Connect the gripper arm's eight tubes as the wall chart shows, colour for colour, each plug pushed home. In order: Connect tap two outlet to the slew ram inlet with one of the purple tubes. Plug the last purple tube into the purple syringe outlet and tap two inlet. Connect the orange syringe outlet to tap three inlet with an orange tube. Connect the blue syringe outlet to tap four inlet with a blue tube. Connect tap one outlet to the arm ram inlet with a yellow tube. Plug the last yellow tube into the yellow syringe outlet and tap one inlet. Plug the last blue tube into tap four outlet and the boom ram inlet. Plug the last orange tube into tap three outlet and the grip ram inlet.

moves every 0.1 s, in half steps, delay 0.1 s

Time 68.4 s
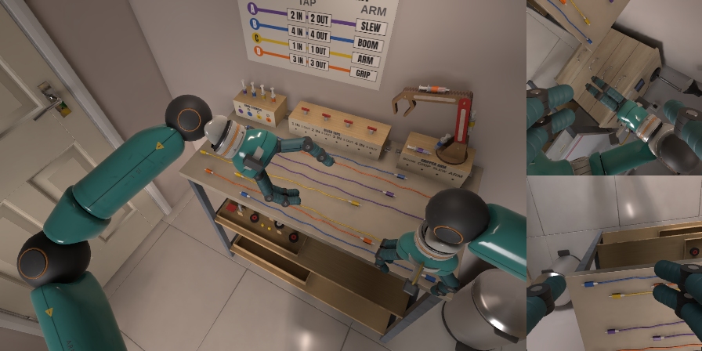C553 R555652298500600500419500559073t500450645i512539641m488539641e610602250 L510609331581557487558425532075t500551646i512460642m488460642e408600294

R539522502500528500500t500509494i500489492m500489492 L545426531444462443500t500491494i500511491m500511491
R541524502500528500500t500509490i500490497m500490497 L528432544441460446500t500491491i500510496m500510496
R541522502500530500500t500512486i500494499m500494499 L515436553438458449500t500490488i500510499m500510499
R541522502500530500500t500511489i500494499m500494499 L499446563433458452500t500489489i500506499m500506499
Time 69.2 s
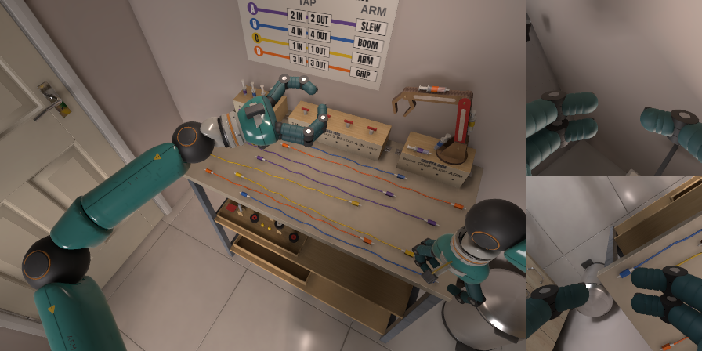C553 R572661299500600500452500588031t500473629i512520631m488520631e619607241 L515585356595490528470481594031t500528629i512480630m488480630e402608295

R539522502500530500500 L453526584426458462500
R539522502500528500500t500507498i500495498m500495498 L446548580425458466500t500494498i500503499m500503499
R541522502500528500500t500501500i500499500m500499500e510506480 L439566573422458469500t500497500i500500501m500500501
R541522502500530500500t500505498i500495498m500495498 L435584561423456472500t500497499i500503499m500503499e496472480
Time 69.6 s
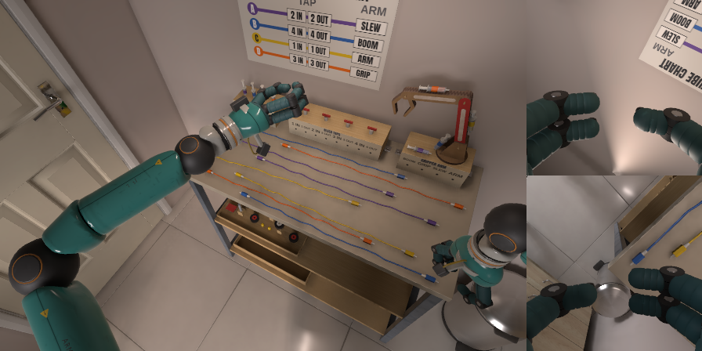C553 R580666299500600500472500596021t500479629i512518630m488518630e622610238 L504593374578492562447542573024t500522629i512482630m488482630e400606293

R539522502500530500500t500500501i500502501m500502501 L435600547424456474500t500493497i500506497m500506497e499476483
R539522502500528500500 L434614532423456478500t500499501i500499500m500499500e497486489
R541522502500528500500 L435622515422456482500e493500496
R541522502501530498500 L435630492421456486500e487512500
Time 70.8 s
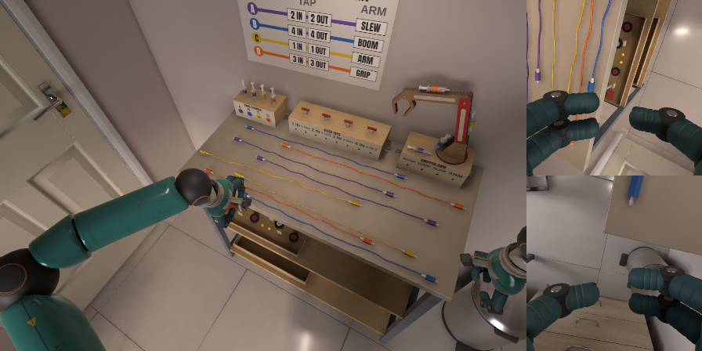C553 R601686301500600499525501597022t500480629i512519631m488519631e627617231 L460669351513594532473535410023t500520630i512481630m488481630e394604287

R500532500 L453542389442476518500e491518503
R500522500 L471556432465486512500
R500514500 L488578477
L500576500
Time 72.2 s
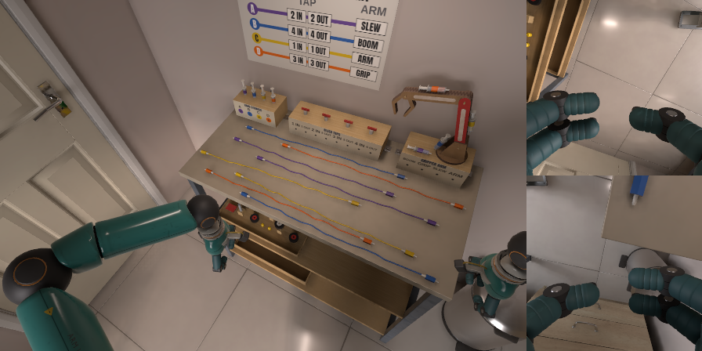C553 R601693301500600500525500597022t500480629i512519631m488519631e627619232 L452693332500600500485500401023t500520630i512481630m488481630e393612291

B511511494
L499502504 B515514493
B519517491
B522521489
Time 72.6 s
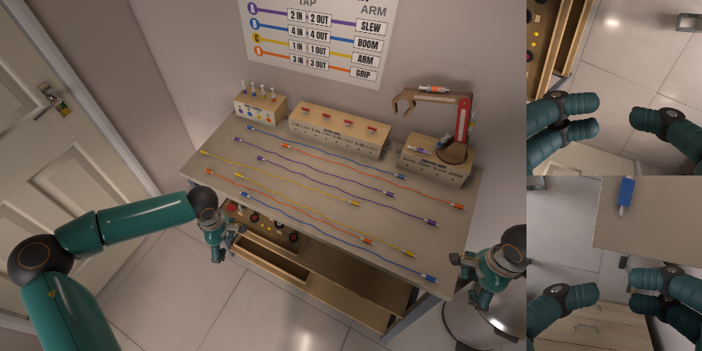C553 R599693305500600500527500596022t500480629i512519631m488519631e625619235 L450693339500600500483500401023t500520630i512481630m488481630e391612298

B525524487
B528527486
B530529485
B533531484
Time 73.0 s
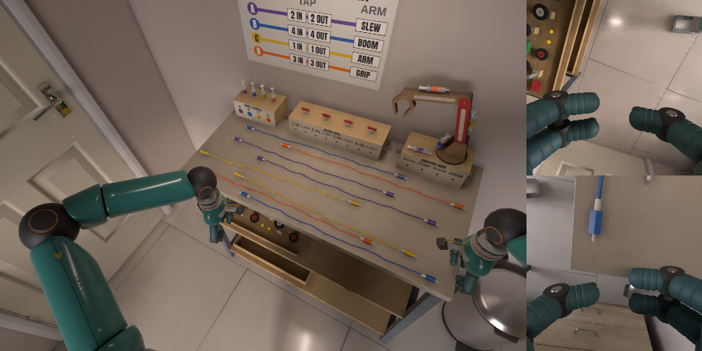C553 R596693314500600500531500595022t500480629i512519631m488519631e618619243 L448693354500600500479500402023t500520630i512481630m488481630e388612314

B535533482
B537535481
B539536481
B540537480
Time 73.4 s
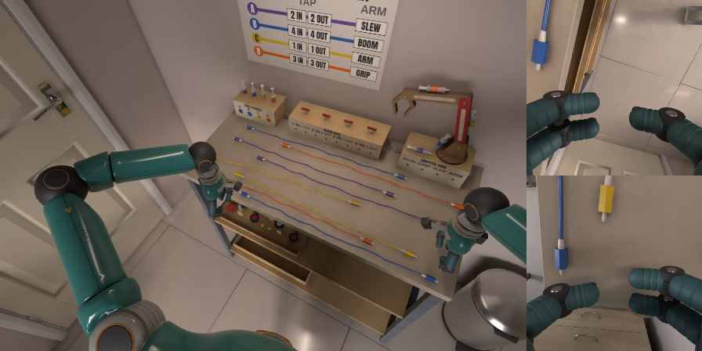C553 R591693326500600500536500593022t500480629i512519631m488519631e610619254 L446693374500600500474500404023t500520630i512481630m488481630e383612337

B540537480
B541538479
B541538480
B541538480
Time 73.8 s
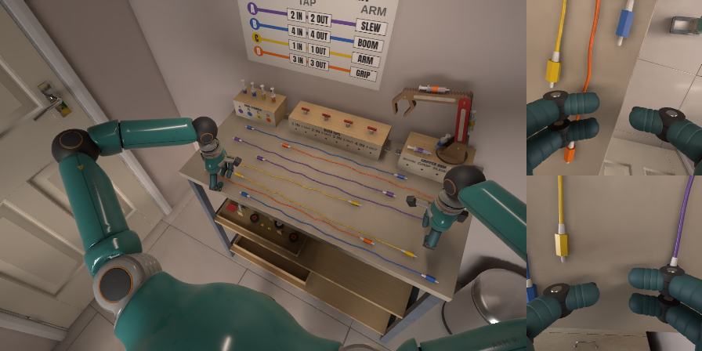C553 R587693341500600500542500591022t500480629i512519631m488519631e601619267 L445693397500600500468500405023t500520630i512481630m488481630e380612364

B540537480
B539536480
B537535481
B535534482
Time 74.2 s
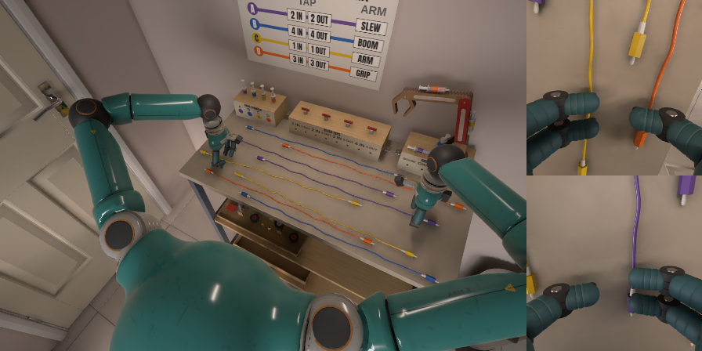C553 R583693355500600500547500588022t500480629i512519631m488519631e593619281 L445693420500600500462500407023t500520630i512481630m488481630e379612391

B533532484
B531529485
B528526486
B525524487
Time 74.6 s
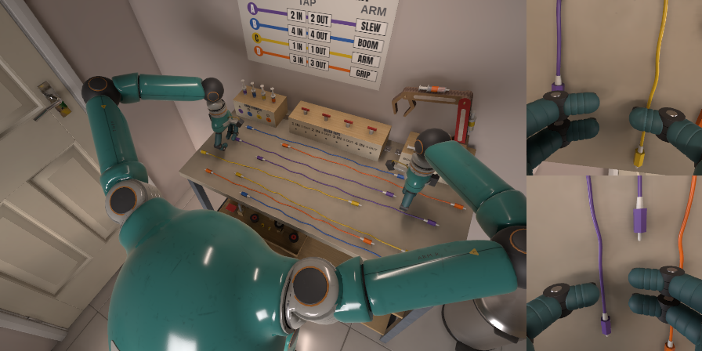C553 R581693368500600500552500586022t500480629i512519631m488519631e587619293 L446693439500600500458500409023t500520630i512481630m488481630e378612414

B522521489
B519518491
B515515492
B511511494
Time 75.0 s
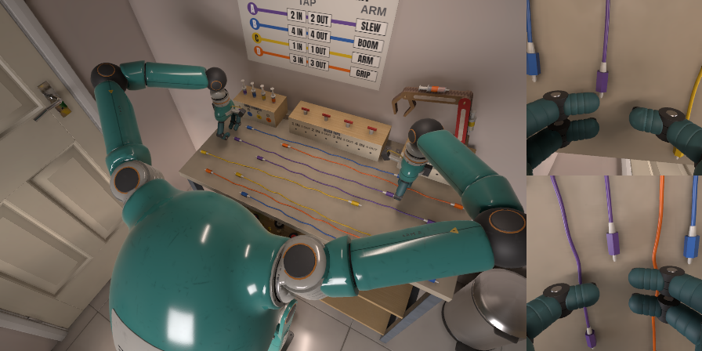C553 R580693375500600500554500584022t500480629i512519631m488519631e583619301 L447693451500600500455500411023t500520630i512481630m488481630e379612429

B508507496
hold
hold
hold
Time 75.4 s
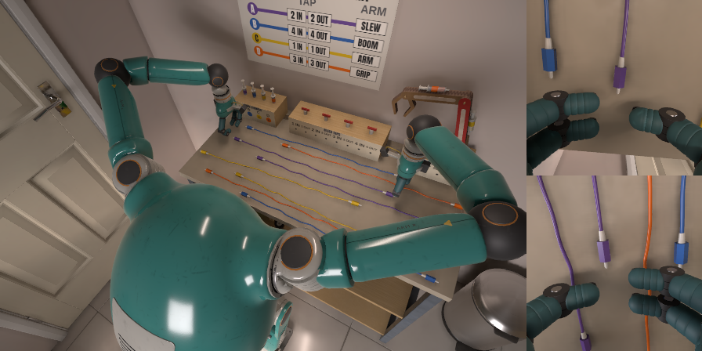C553 R580693378500600500555500583022t500480629i512519631m488519631e582619304 L448693455500600500454500411023t500520630i512481630m488481630e379612435

hold
hold
R497504503 L503506499
R476526509 L518530491
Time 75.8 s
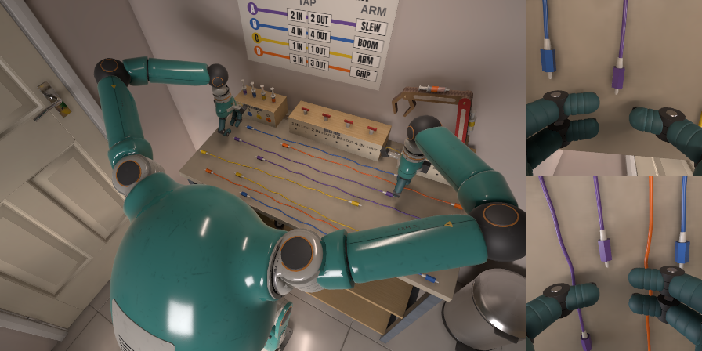C553 R580693377500600500555500583022t500480629i512519631m488519631e582619304 L448693455500600500454500411023t500520630i512481630m488481630e379612434

R455548515 L533554483
R459550519 L533556483
R474540515 L523542486
R486528506 L511526493
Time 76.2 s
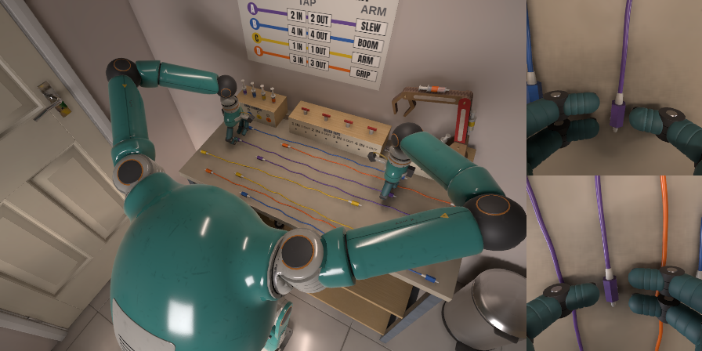C553 R572702381500600500555501583022t500480629i512519631m488519631e583621309 L454703452500600500454500411023t500520630i512481630m488481630e385615438

R496516501 L503516499
R500508500 L500508500
hold
hold
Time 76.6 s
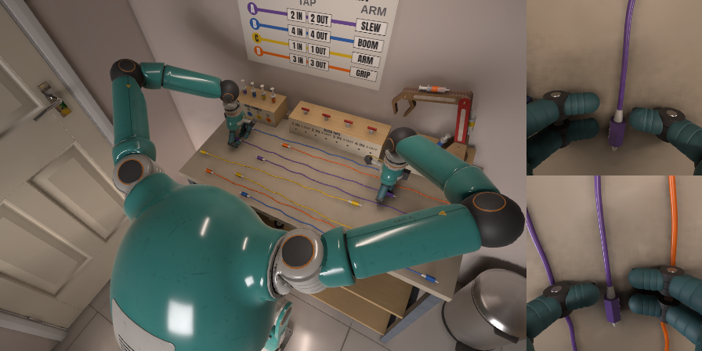C553 R571705381500600500555500583022t500480629i512519631m488519631e583622311 L454706451500600500454500411022t500520629i512481630m488481630e387616439

hold
Rt500505500i500495500m500495500 Lt500495500i500505500m500505500
hold
Rt500505500i500495500m500495500
Rt500503500i500495500m500495500 Lt500497500i500505500m500505500
Rt500503500i500495500m500495500 Li500505500m500505500
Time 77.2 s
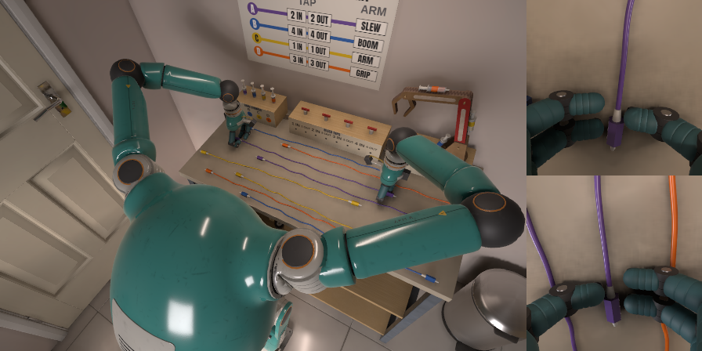C553 R571705381500600500555500583013t500484629i512515631m488515631e583622311 L454706451500600500454500411014t500516629i512485630m488485630e387616439

Rt500503500i500495500m500495500 Lt500497500
Rt500503500i500495500m500495500 Lt500502500i500505500m500499500
Rt500499500i500495500m500500499 Li500505500m500499500
Ri500495500m500501500 Li500505500
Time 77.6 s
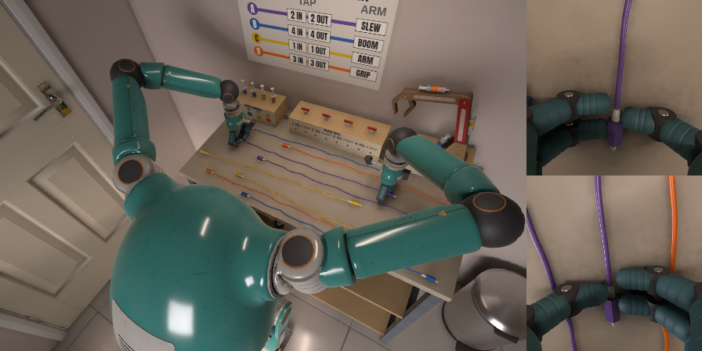C553 R571705381500600500555500583006t500487630i512509631m488510631e583622311 L454706451500600500454500411009t500514629i512490630m488488631e387616439

Rt500503498i500498499m500496498 Lt500499500i500499500
Rt500504498 Lt500492497i500504498m500506498
Lt500485492i500508494m500511494
Rt500503499 Lt500485491i500511493m500513493
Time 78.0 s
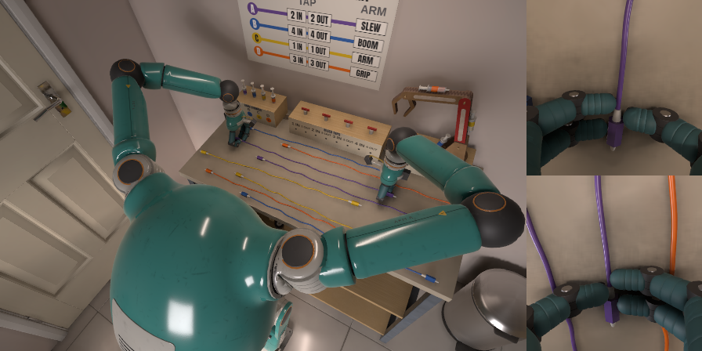C553 R571705381500600500555500583003t500488629i512506630m488509630e583622311 L454706451500600500454500411007t500514629i512493630m488488630e387616439

Rt500503499i500499499 Lt500486491i500510493m500513493
R500494500 L500494500i500509495
R500484500m500496499 L500484500i500509495m500513494
R506466500501494498500t500503499 L509466497500506500500t500487492i500508496m500512495e504484495
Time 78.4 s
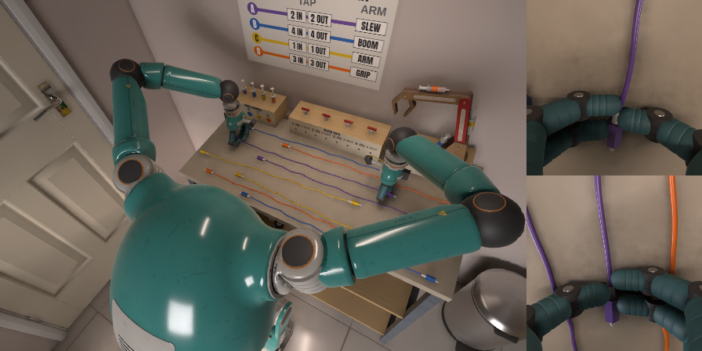C553 R571704381500600500555500583002t500488629i512506630m488509631e583622311 L454705451500600500454500411001t500511628i512497628m488489629e387616438

R517446499501482498500 L524444491500518500500t500488493i500507497m500511496e511474493
R532440497500466500500t500504498i500498499m500496498 L548436481500534500500i500507496e531472495
R543448490500446500500m500495498 L573442468500552500500m500512495e556478501
R545464489500434500500t500504498 L595462458502564501500e580484504
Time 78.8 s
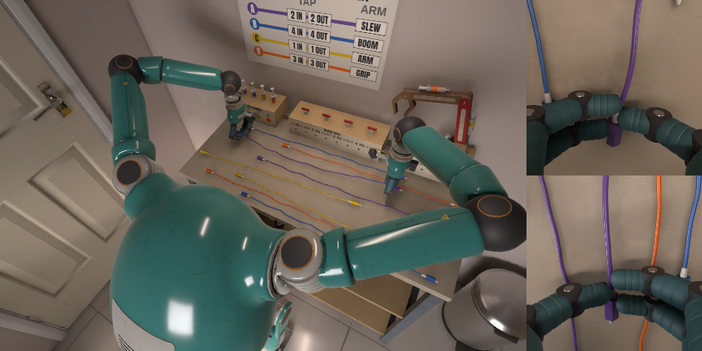C553 R575694381500600500543500590001t500489629i512506630m488508631e582620308 L460695449500600500443501418000t500511629i512497629m488489630e390611437

R541480490501430498500t500503498m500496498 L607482454502570501500e597492503
R537494490501428498500t500504498 L612498449500572500500e607502500
R535496490501428498500i500498499m500495498 L612500449500572500500e609508494
R534498492501430498500t500505497i500497499m500495497 L612500449503572499500e609514488
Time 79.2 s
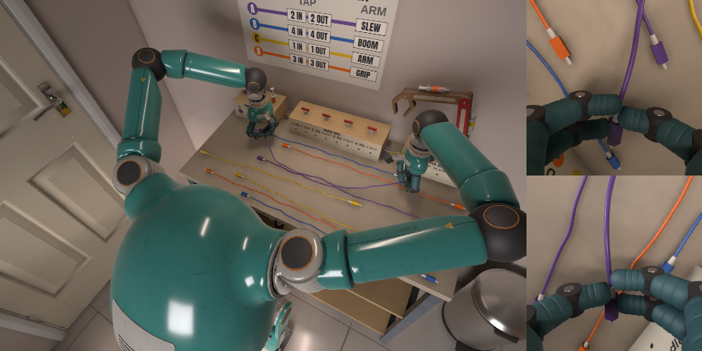C553 R584689379501600501494499600001t500489629i512505630m488508631e582620304 L482690439500600501410501457000t500511630i512498629m488490631e410610438

R534502492501430498500 L613500447503572499500t500487491i500508495m500512494e607518481
R536506492499428497500t500506497i500496498m500494497 L614502450503572499500t500486490i500509495m500513493e609524473
R539510495499428496500 L614506452502572501500t500487491i500508495m500512494e605528466
R540518498501436496500t500507496m500493496 L601518464502566501500e595536465
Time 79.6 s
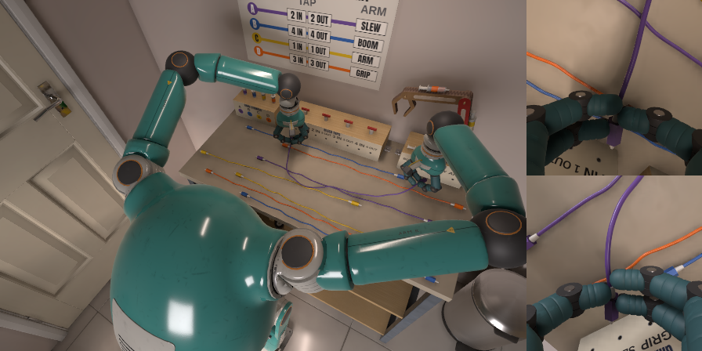C553 R591689377501600502444499583000t500489629i512505630m488508631e583621302 L506690428501600502400501509000t500511630i512498629m488490631e434613434

R542526500501448498500t500508496i500495498m500492496 L581528483503554499500t500485490i500509495m500514493e572536470
R537528503501462498500t500508495i500495497 L556532496503538499500t500483488i500510493m500515491e546536481
R525522506501476498500 L533524502501524498500i500510494m500515492e529524488
R514514502499486497500t500509494i500494496m500491495 L516516503501514498500t500485490i500509495m500513493e514516496
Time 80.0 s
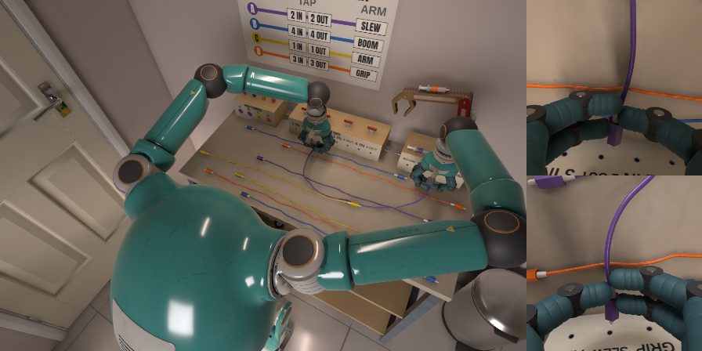C553 R600694377501600503417500555000t500490629i512505630m488508631e583623303 L524695423501600503412500548000t500511630i512498629m488490631e451621427

Rt500510494m500490495 Lt500486491i500508495m500513494
Ri500493496
R500500500
Rt500508495i500494497m500491495
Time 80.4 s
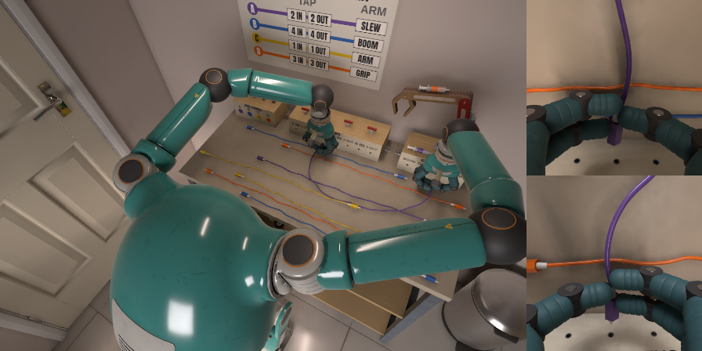C553 R602696377502600503413501550000t500490629i512505630m488508631e583623304 L526697423502600503415500553000t500511630i512498629m488490631e452623426

R503502503502498501500t500509495 L504502508500496500500t500487491i500508495m500512494
R509506511503494499500 L509506518503490499500t500490493i500505497m500509496
R514510515503492499500 L511510520503488497500
R512508514503494499500 L509510518503490497500
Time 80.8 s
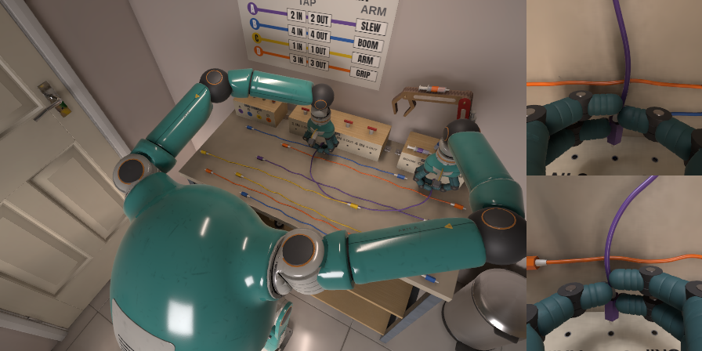C553 R603696378503600504412500548000t500490630i512504630m488508632e583624305 L527698425502600503414500550000t500511631i512498630m488490631e453624426

R509506511503496499500 L508506515501492498500
R508502509 L507502513
R506502508 L503500509
R504500508 L504500508
